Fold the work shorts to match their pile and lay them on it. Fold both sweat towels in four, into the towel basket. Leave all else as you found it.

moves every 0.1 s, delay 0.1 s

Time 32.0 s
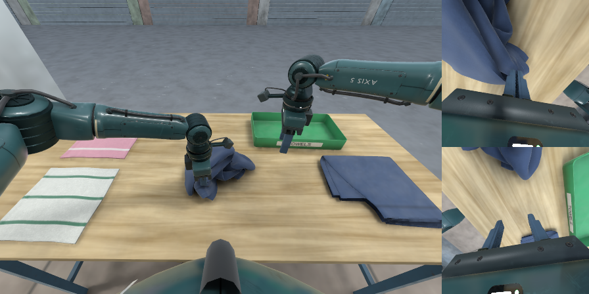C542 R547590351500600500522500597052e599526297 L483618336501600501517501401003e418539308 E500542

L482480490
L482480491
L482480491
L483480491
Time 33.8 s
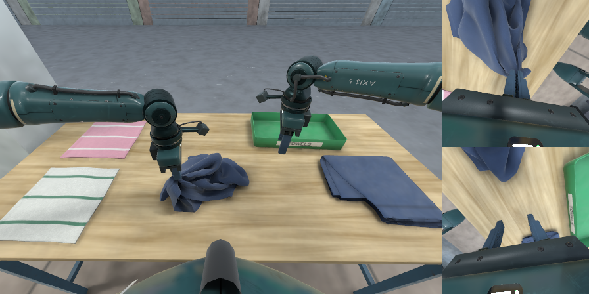C542 R545591350500600500523500597049e598527298 L467600328500600500517500401003e401529299 E500542

R471524489500502500496
R469526488500503500500
R468526488500503500500
R468526488500503500500
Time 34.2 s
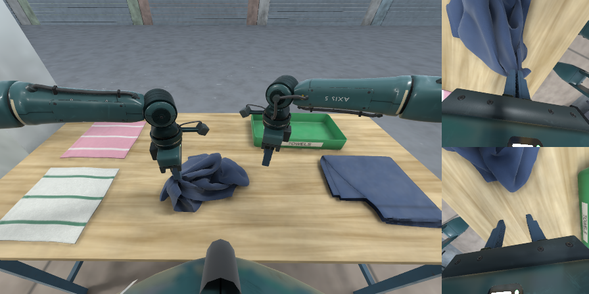C542 R533601346500600500527500596045e593530302 L467600328500600500517500401003e401529299 E500542

R469526489500503501497
R470527490500503501500
R471529491
R472531493500502500500
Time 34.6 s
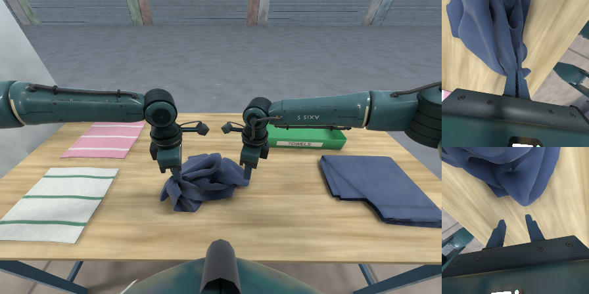C542 R520613341500600500531500595042e584535306 L467600328500600500517500401003e401529299 E500542

R474531494501503500500
R479526495
R485518497500501501500e484507504
R493510499e492504502
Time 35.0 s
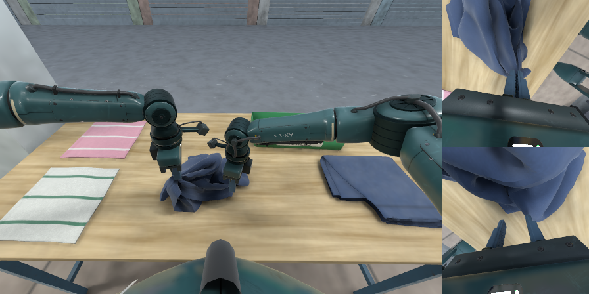C542 R510625339500600500534500594042e574543309 L467600328500600500517500401003e401529299 E500542

hold
hold
R500498500
hold
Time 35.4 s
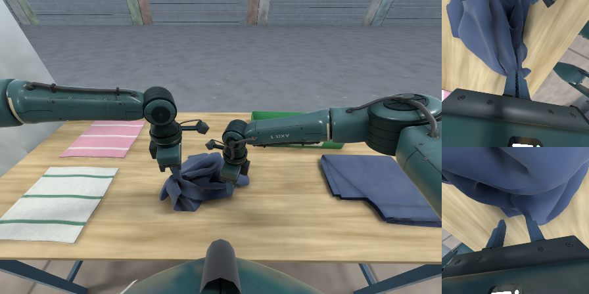C542 R509625339500600500534500594042e572542310 L467599328500600500517500401003e401529299 E500542

hold
hold
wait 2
R499506497504499500494
R498513494508498500490
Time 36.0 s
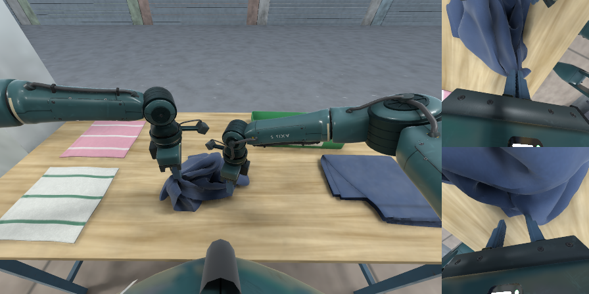C542 R509625339500600501534500594042e573542310 L467599328500600500517500401003e401529299 E500542

R498515492509498500500
R498514493509498500500
R498509496506499500500
hold
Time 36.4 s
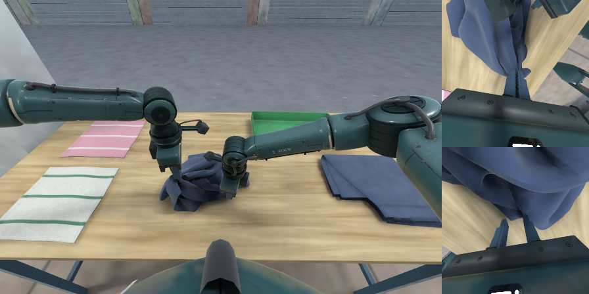C542 R508631336500599513531487594032e573543310 L467599328500600500517500401003e401529299 E500542

hold
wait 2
R501502500
R501505501
R501506501
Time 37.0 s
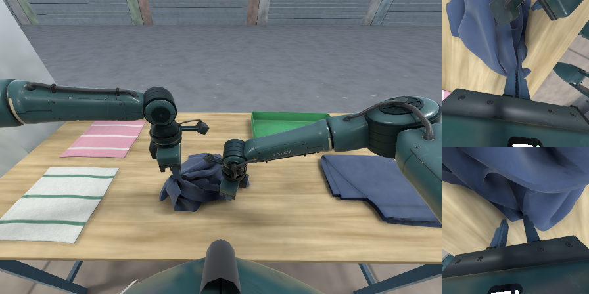C542 R508632336500599514531487594032e573544310 L467599328500600500517500401003e401529299 E500542

R500506500
R500506500
R500506500
R500506501
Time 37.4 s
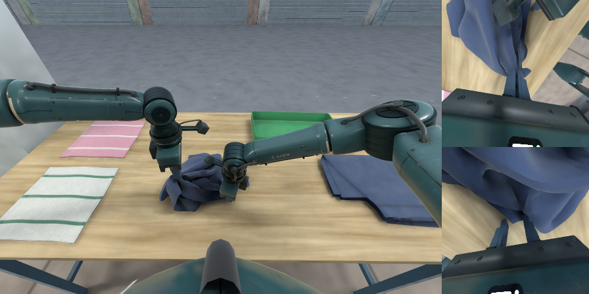C542 R508634336500599514531487594032e572545310 L467599328500600500517500401003e401529299 E500542

R500506501
R500506500
R500500500
hold
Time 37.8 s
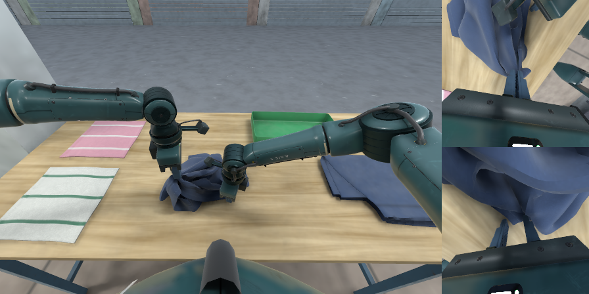C542 R508636337500599514531487594031e572546310 L467599328500600500517500401003e401529299 E500542

hold
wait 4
R500501500
R500501500500500499492
R500502500
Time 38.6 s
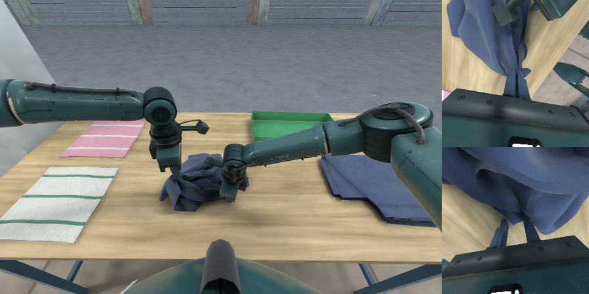C542 R508636336500599514531487594032e572546310 L467599328500600500517500401003e401529299 E500542

R500502500500500500500
hold
R500502500500500500491
hold
